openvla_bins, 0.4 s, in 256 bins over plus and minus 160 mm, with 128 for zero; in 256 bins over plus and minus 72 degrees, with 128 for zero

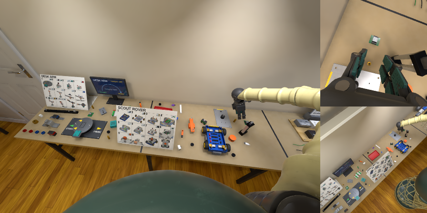R 644 65 1017, 45 65 61, -13 72 -68, 46. Base. Camera 1672, 0 -67 -74

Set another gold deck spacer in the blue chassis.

132 135 140 128 127 125 104 128 128 128
